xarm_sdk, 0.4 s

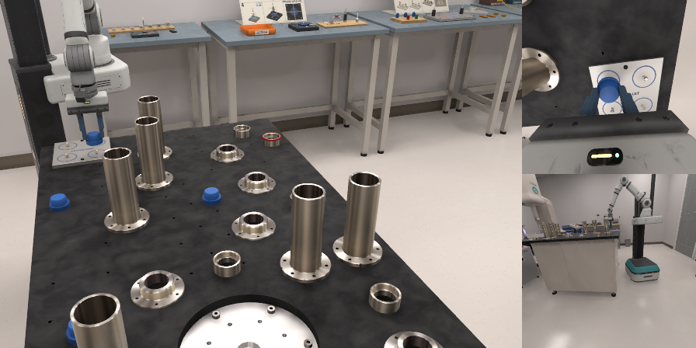R -81 -468 866, 0 0 -100, -96 28 0, 37. Base. Camera -377 -1839 1420, 48 74 -46, 84 -54 -1
arm.set_servo_cartesian([-81.3, -467.6, 866.0, 180.0, 0.3, -106.4])
arm.set_gripper_position(289)
base.move(0.0, 0.0, 0.0)

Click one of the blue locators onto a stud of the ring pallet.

arm.set_servo_cartesian([-80.7, -467.1, 860.0, 180.0, 0.3, -106.5])
arm.set_gripper_position(1)
